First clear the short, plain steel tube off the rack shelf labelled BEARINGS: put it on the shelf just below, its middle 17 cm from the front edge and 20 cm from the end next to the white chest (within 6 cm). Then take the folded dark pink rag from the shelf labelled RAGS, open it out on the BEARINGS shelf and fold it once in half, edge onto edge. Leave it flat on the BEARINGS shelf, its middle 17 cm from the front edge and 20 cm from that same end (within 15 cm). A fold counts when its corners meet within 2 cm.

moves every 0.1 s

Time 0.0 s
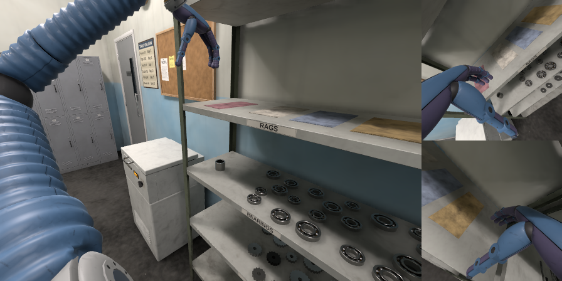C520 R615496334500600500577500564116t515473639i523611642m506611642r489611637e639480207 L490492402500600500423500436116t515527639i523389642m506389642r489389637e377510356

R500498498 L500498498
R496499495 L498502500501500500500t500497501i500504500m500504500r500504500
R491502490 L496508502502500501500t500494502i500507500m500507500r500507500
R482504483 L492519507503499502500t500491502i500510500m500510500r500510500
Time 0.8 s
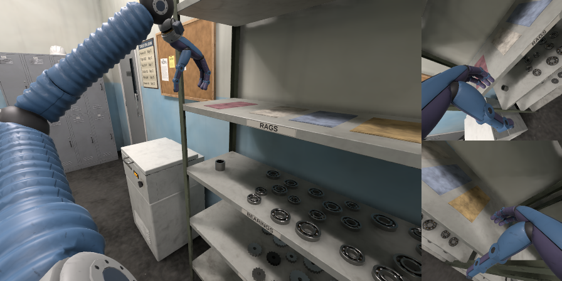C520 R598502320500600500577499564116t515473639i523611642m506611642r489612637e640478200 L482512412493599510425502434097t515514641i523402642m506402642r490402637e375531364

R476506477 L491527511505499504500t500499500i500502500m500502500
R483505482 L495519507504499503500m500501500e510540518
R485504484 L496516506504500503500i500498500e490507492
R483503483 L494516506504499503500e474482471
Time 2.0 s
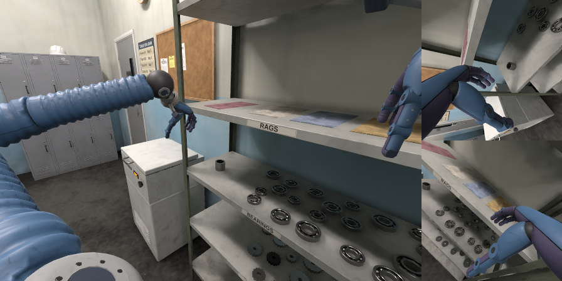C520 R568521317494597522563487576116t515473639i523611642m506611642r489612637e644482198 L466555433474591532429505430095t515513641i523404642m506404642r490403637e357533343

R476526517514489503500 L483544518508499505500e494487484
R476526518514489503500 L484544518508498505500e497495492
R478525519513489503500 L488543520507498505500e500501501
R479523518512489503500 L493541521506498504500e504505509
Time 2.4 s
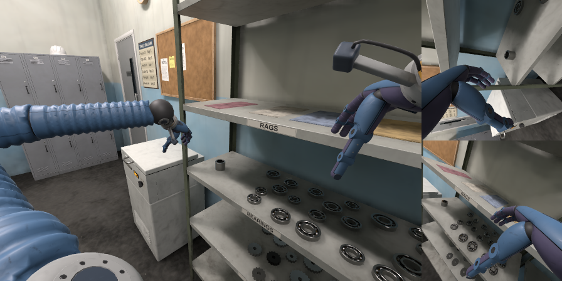C520 R557533328484590541549472582116t515473639i523611642m506611642r489612637e649491206 L459577444466584542431508428095t515513641i523404642m506404642r490403637e356530340

R484518513510492503500 L504537523505499503500e509510520
R489512507507495502500 L516532524503500502500e516517531
R495505502 L527528525502500501500
R498501499501499500500 L533526526
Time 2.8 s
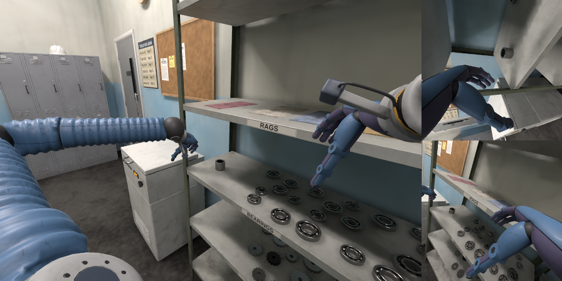C520 R552538331479586546545466583116t515473639i523611642m506611642r489612637e651498211 L467591455464582545431509428095t515513641i523404642m506404642r490403637e362536351

R500498498 L535524527
L535524528
L536524528
R500498498 L536523527
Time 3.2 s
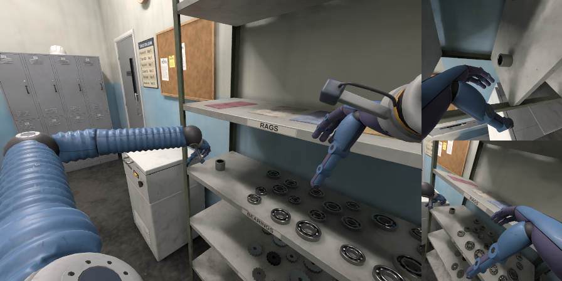C520 R552538331480586547544466583116t515473639i523611642m506611642r489612637e651498211 L482603467464582545431508428095t515513641i523404642m506404642r490403637e374549368

L535518527
L534513527
L535507527
L535501526
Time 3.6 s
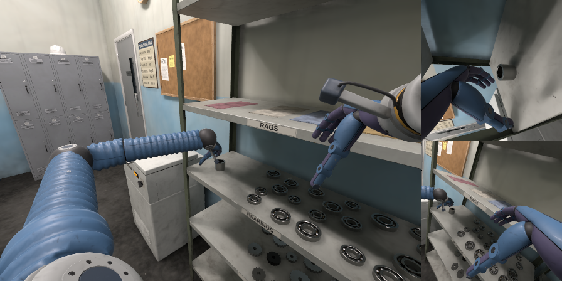C520 R552538331480586547544466583116t515473639i523611642m506611642r489612637e651498211 L495608478464582545431509428095t515513641i523404642m506404642r490403637e389564381

L533499525
L530498523
L523498517e529516515
L516498511
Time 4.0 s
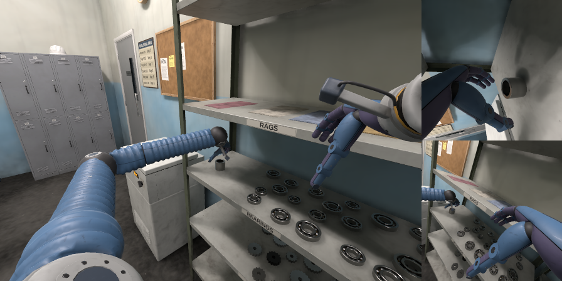C520 R552538331479586547544466583116t515473639i523611642m506611642r489612637e651497210 L508609489463582545431508428095t515513641i523404642m506404642r490403637e403574388

L508496505501500500500
hold
hold
hold
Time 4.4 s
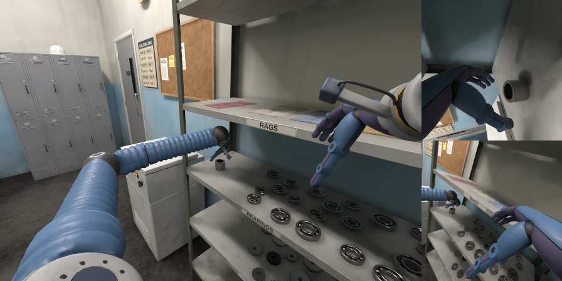C520 R552537331480586547544466583116t515473639i523611642m506611642r489612637e651497211 L509609490463581545431509428095t515513641i523404642m506404642r490403637e405575390

hold
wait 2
R500497497 L499496497
hold
L499496498
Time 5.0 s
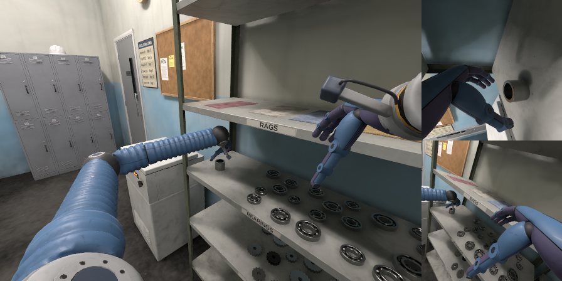C520 R552537331479586547544466583116t515473639i523611642m506611642r489612637e651497210 L509608490463581545431509428095t515513641i523404642m506404642r490403637e405574390

hold
R500498498
hold
L500499498t500499503i500503500m500503500r500503500
L501502499t500495500i500505500m500505500r500505500
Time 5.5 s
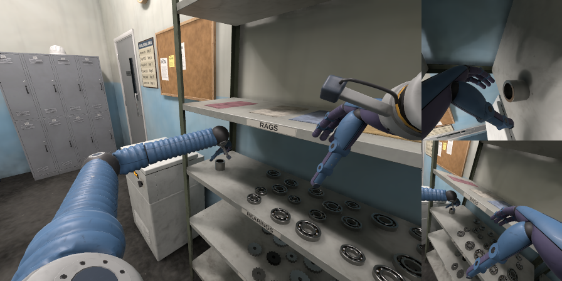C520 R552537331479586547544466583116t515473639i523611642m506611642r489612637e651497210 L509608490463582545431509428095t515514642i523405642m506404642r490403637e405575390

L503507501t500491503i500504500m500502500
L504513503t499500500i500501500m500501500r500501500
L504517504t500500499i500501500r500501500
L503518503t500492502i500506500m500504500
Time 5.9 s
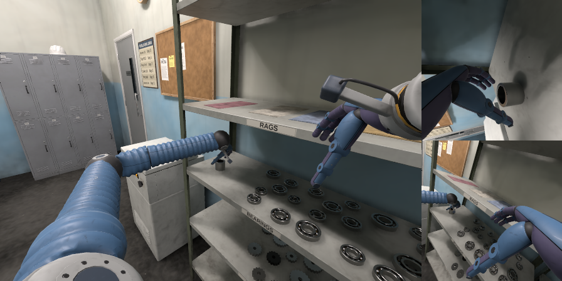C520 R552537331479586547544466583116t515473639i523611642m506611642r489612637e651497210 L511614492463582545431509428088t515511644i523408642m506407642r490407637e407577390

L501516501t500501500i500501500m500501500
L500515499t500501497i500498500
L500512498m500499500
L500507498
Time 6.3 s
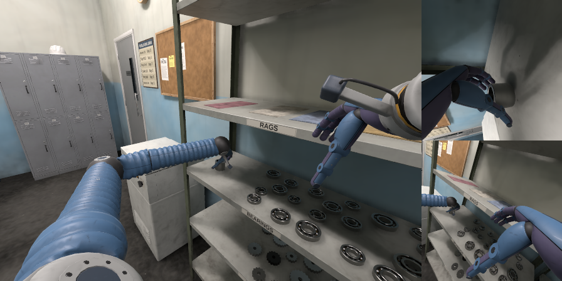C520 R552537331480586547544466583116t515473639i523611642m506611642r489612637e651497210 L511622492463581545431509428086t515510641i523409642m506408642r490408637e407579390

L500503498
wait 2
L500498499
hold
Lt500497500i500503500m500503500r500503500
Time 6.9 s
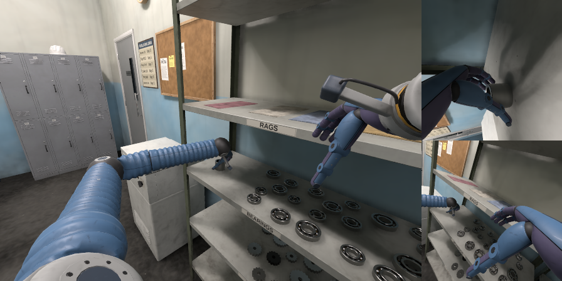C520 R552537331479586547544466583116t515473639i523611642m506611642r489612637e651497210 L511623492463581545431509428085t515509641i523409642m506409642r490408637e407579390

Lt500493501i500507500m500507500r500507500
Lt500491502i500509500m500509500r500509500
Lt500501500i500510500m500510500r500510500
Lt500503499i500510500m500510500r500510500
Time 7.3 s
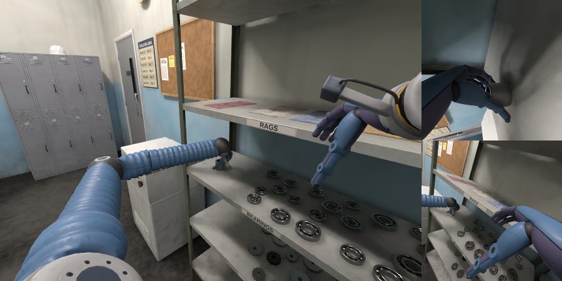C520 R552537331479586547544466583116t515473639i523611642m506611642r489612637e651497210 L511623492463581545431509428070t515505642i523419642m506420642r490420637e407579390

Lt500496501i500501500m500499500r500504500
Lt500487503i500501499m500498499
Lt500480504i499504499m500500499
Lt500484503i499508499r500499500
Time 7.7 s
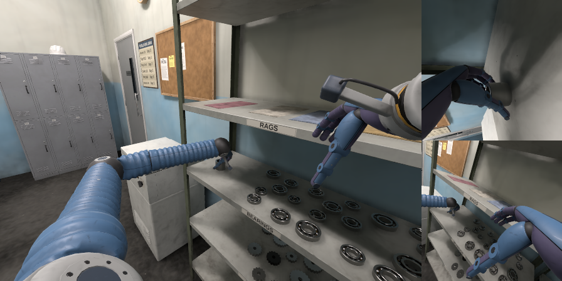C520 R552537331479586547544466583116t515473639i523611642m506611642r489612637e651497210 L511623492463581545431509428065t515498644i523418642m506418642r490421638e407579390

Li499513498m500506499r500503499
hold
hold
Lm500506499
hold
L501497498
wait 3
L500494498
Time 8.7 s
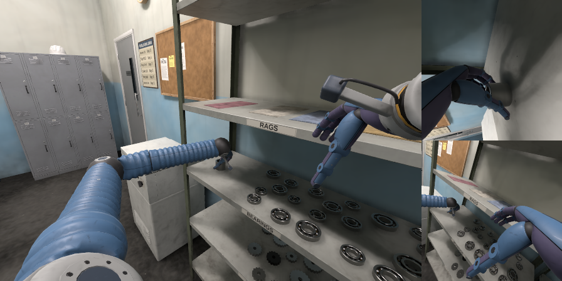C520 R552537331479586547544466583116t515473639i523611642m506611642r489612637e651497210 L511623492464581545431509428064t515498644i523419642m506419642r489423637e407579390

L499491498
L498486497t498488502m500505499r500502500
L497483496
L498482495
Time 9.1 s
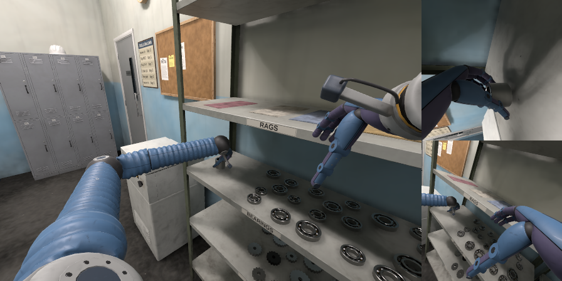C520 R552537331479586547544466583116t515473639i523611642m506611642r489612637e651497210 L511620491463582545431509428064t514498644i523419642m506419642r489423637e406578390

L498486496
L499491498
Lt500489501i499511499r500503500
hold
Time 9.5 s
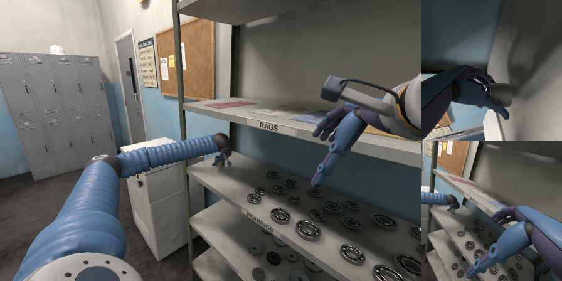C520 R552537331479586547544466583116t515473639i523611642m506611642r489612637e651497210 L510617491463581545431509428064t514498644i523419642m506419642r489423637e406577390

hold
L494495493
L486495486
R499498497 L475494477
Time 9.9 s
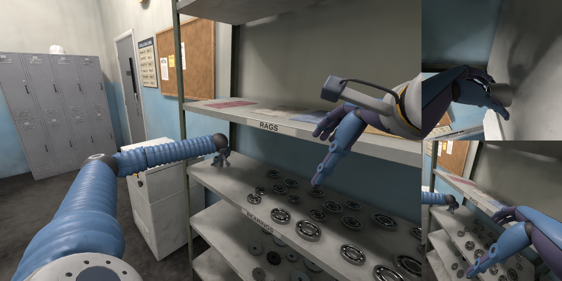C520 R552537331479586547544466583116t515473639i523611642m506611642r489612637e651497210 L507617489463581545431509428064t514499644i523419643m506419642r489423638e402575388

L466495470
L460494466
L458494464
L458494464
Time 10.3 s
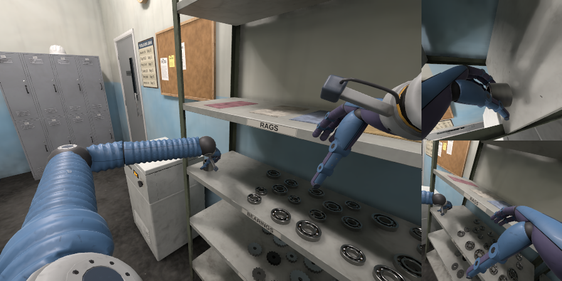C520 R552537330479586547544466583116t515473639i523611642m506611642r489612637e651497210 L492616476463581546431509428064t514499644i524419643m506419642r489423638e386561378

L458495463
L458497464e467463467
L459498464
L461506466
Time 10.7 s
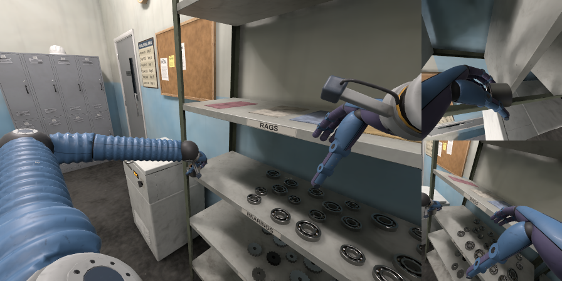C520 R552537331479586547544466583116t515473639i523611642m506611642r489612637e651498210 L474616461464581546431509428064t514499644i524419643m506419642r489423638e371544364

L464515468499500500500t500489502
L473526474499501500500
L483535479500503500500
L494544485500504500500
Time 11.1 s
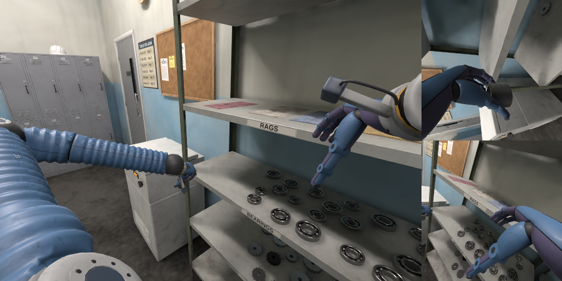C520 R552537331479586547544466583116t515473639i523611642m506611642r489612637e652498211 L463628450465581546429509430064t515499644i523420643m506420642r489423638e365536355

L501549489499505500500
L505551490499505500500
L505550490500506500500
L505550490500506500500
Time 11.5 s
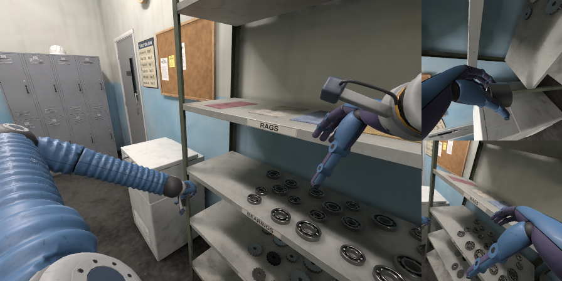C520 R552537331479586546544466583116t515473639i523611642m506611642r489612637e651498210 L464651446468582548424508436064t515499644i523420643m506420642r489424638e368542360

L506550490500506500500
L506550491500506500500
L505550491500506500500
L506550491500505500500
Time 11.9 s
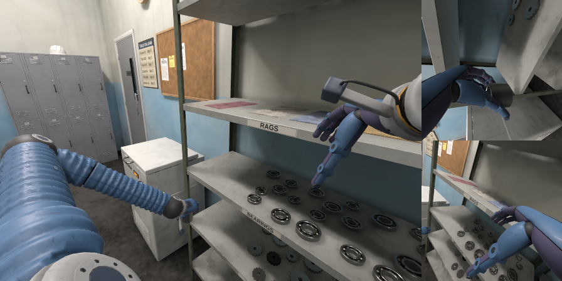C520 R552537331480586547544466583116t515473639i523611642m506611642r489612637e651498210 L466674443472582551419508443064t515499644i523420643m506420642r489424638e374552368

L508550493501505500500
L512546499501504500500i498510498m500504499r501501500
L517542506500503500500
L524536515
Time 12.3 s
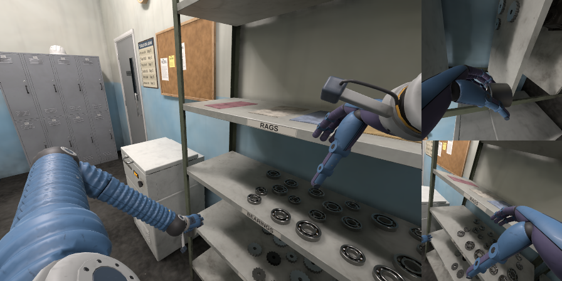C520 R552537331480586547544466583116t515473639i523611642m506611642r489612637e651498210 L470693443475581552416508447064t515499644i523420643m506420642r490423638e382565376

L531531522
L535524527
L537517529e534532518
L540509531
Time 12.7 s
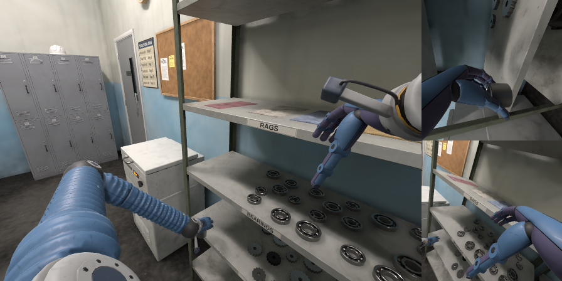C520 R552537331480586547544466583116t515473639i523611642m506611642r489612637e651497210 L485709455475582552415508448064t515499644i523420643m506420642r490423638e395580383

L542502533
L542502533
L542501533
L542502532e541522513
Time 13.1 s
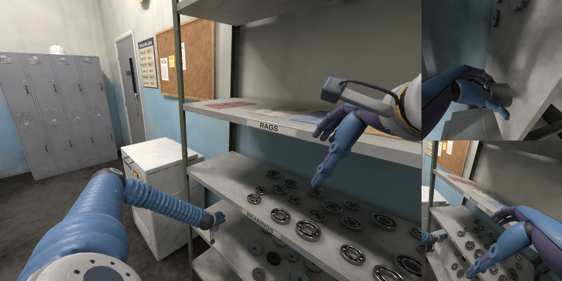C520 R552537331480586547544466583116t515473639i523611642m506611642r489612637e651497210 L503712470475582552415508448064t515499644i523420643m506420642r490423638e410591389

L540501532e542519512
L534501527e538517510
L525503519e530516506
L516503511e521513503
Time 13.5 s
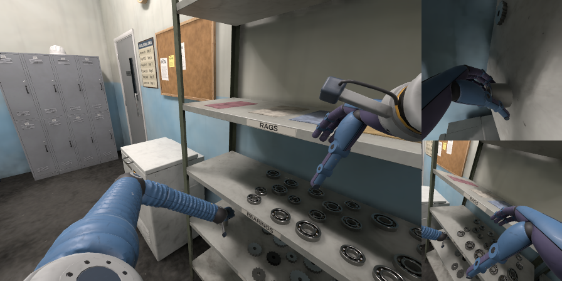C520 R552537331479586546544466583116t515473639i523611642m506611642r489612637e651497210 L518714482475582552415508448064t515499644i523420643m506419642r490423638e425597393

L508503505e514511501
L503504502e511508501
L502504500
L501501500
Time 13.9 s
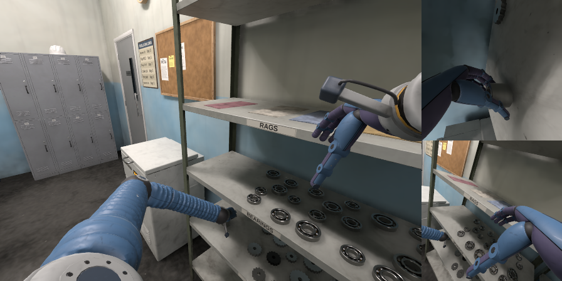C520 R551537331480586547544466583116t515473639i523611642m506611642r489612637e651497210 L520717484475582552415508448064t515499644i523420643m506420642r490423638e429600394

L501500499
L501498499501501500500
hold
hold
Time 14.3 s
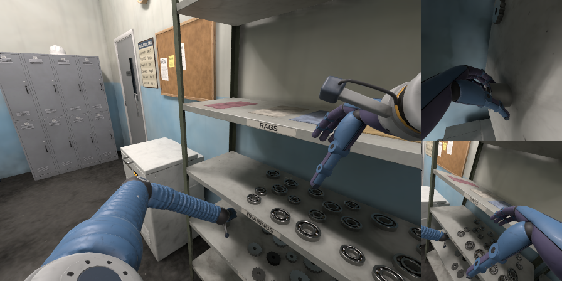C520 R551537331479586547544466583116t515473639i523611642m506611642r489612637e651497210 L520718484476581553415509448064t515499644i523420643m506420642r490423638e429601394

L500499499t500491501i499507499m500503500
Lt500497501i500502500m500501500r500501500
Lt500500501i500499500m500499500r500499500
Lt500500501
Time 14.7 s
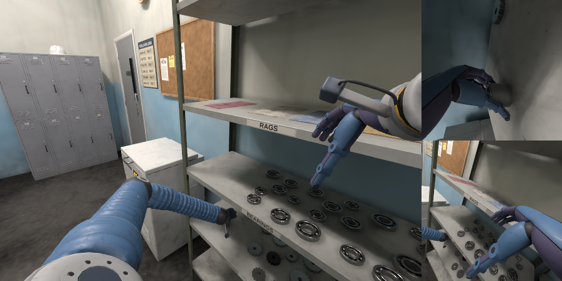C520 R551537331479586547544466583116t515473639i523611642m506611642r489612637e651497211 L521718484476581553415509448066t515500644i523419643m506419643r490423638e429601394

Lt500500499i500499500m500499500r500498500
Lt500501499i500499500m500498500
Lt500502499i500497500m500497500r500497500
Lt500506499i500492500m500492500r500492500
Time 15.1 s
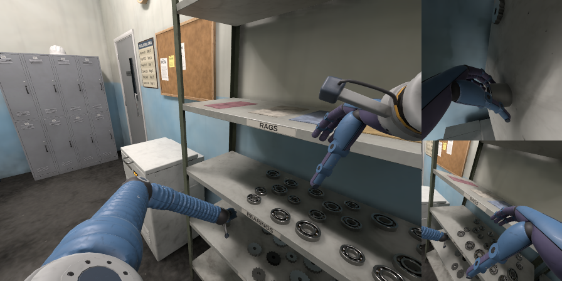C520 R551537331479586547544466583116t515473639i523611642m506611642r489612637e651497211 L521718484476581553415508448072t515503643i523416643m506416642r490420638e429601394

Lt500510501i500490500m500490500r500487499
Lt500506501r500488499
Lt500504500
Lt500499498r500498500
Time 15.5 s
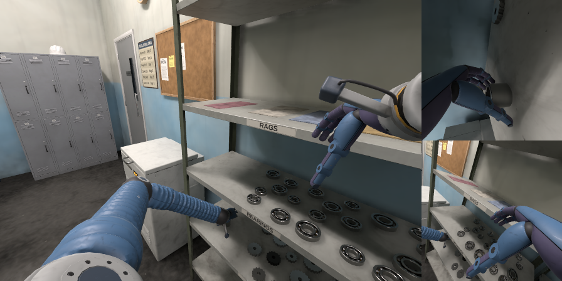C520 R551537331479586547544466583116t515473639i523611642m506611642r489612637e651497210 L521718484476581553415508448089t515511644i523407643m506407642r490406637e429601394

hold
Lt500499498
hold
hold
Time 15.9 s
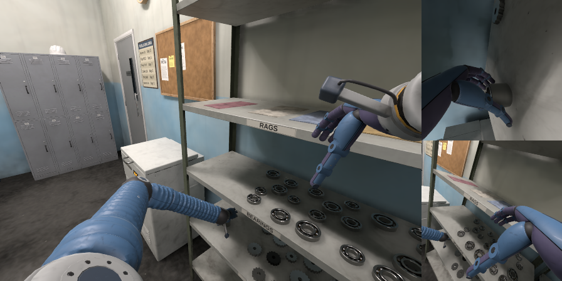C520 R551537331479586547544466583116t515473639i523611642m506611642r489612637e651497210 L521718484476581553415508448088t515510641i523407643m506407642r490406637e429601394

L500492499
L500486499
L500477499
L498472497
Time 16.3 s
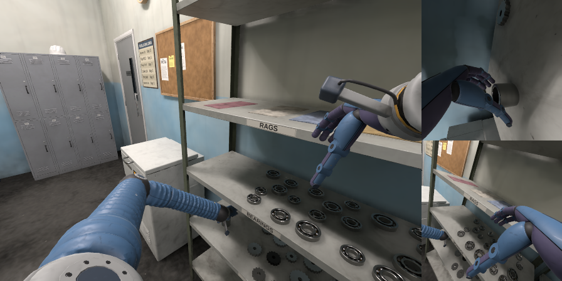C520 R551537331479586547544466583116t515473639i523611642m506611642r489612637e651497210 L520712484476581553415508448088t515510641i523407643m506407642r490406637e427598394

L492471493
L485474487
L473481478
L464488470e465482490
